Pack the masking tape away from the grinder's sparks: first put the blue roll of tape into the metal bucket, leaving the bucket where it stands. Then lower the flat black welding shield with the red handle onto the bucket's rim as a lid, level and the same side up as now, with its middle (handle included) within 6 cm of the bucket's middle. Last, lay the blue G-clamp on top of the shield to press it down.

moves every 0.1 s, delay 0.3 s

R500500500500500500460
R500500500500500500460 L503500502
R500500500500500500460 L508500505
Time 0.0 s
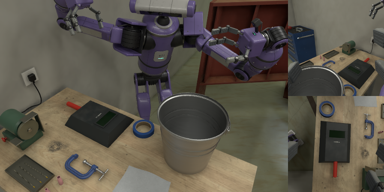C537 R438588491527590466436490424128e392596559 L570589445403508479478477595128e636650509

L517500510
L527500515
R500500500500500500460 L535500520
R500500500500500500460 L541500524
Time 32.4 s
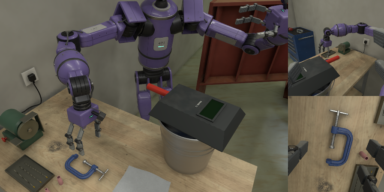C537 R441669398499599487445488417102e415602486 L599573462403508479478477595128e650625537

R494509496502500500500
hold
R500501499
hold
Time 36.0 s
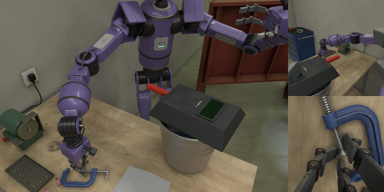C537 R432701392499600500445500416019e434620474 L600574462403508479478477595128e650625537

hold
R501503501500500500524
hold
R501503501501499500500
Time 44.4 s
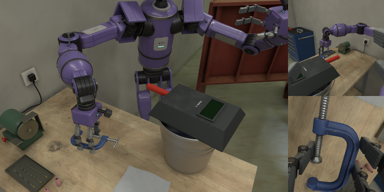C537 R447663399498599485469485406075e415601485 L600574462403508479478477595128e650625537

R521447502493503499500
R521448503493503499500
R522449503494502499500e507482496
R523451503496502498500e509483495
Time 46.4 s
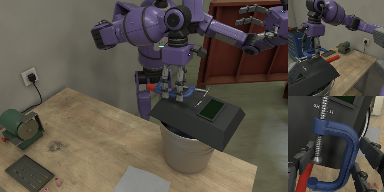C537 R533613413506599486448491415075e460583464 L600574462403508479478477595128e650625537

R507517502507500503500e517503499
R501514500504500502500e508498500
R499508500502500501500e502497501
R499503501
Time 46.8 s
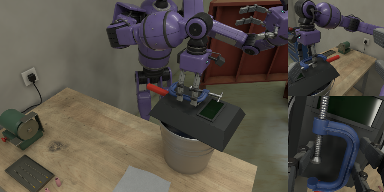C537 R544620415501600497446498416075e476581463 L600574462403508479478477595128e650626537

hold
hold
hold
R500500500500500500529
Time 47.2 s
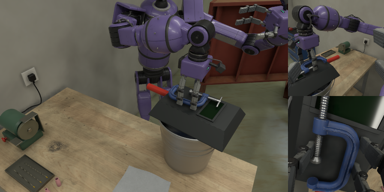C537 R544624415500600500446500416075e478581463 L600574462403508479478477595128e650625537

hold
hold
hold
hold
hold
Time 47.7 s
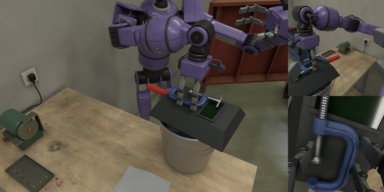C537 R544624415500600500447500416076e478581463 L600574462403508479478477595128e650625537

hold
hold
R500497501
R500492501
R497484502
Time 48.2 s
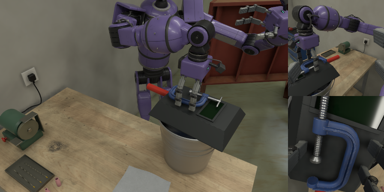C537 R544624415500600500446500416104e478581463 L600574462403508479478477595128e650626537

R493478505498500499500
R486476510494500498505
R477477516491500497500
R468480521489500496504
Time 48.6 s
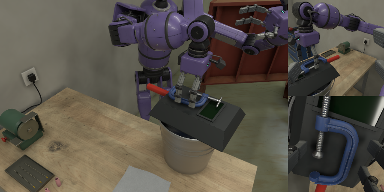C537 R544619416500600500446500416104e478579463 L600574462403508479478477595128e650626537

R463484525487500495500
R464488526487500495500
R468491523489500496500
R477493517492500497500
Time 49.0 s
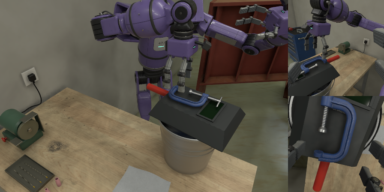C537 R533610423505599484446489416109e460575466 L600574462403508479478477595128e650626537

R486496510495500498500
R493499505498500499504
R497500501
hold
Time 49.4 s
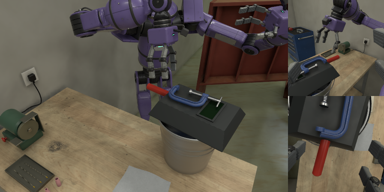C537 R520605432511594468445479419108e438574474 L599574462403508479478477595128e650626537

hold
R500500501501500500497
hold
hold
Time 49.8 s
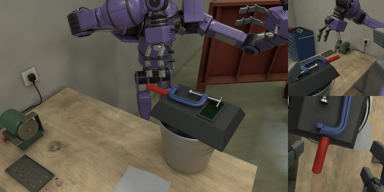C537 R519605432512594467445478419112e435574476 L600574462403508479478477595128e650626537

hold
hold
hold
hold
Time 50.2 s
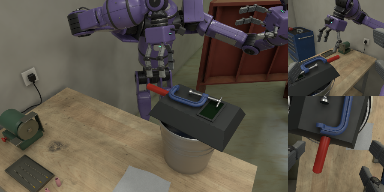C537 R519605433512594468445479419109e435574476 L600574462403508479478477595128e650625537

hold
hold
hold
hold
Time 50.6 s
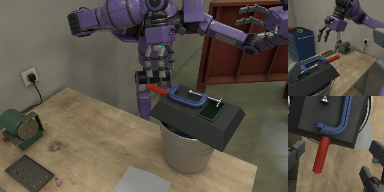C537 R519605433512594468445479419109e435574476 L600574462403508479478477595128e650625537

hold
hold
hold
hold
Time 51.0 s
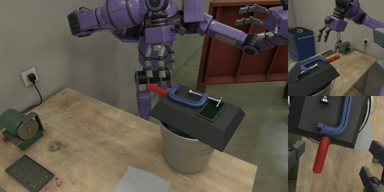C537 R519605433512594468445479419109e435574476 L600574462403508479478477595128e650625537

done
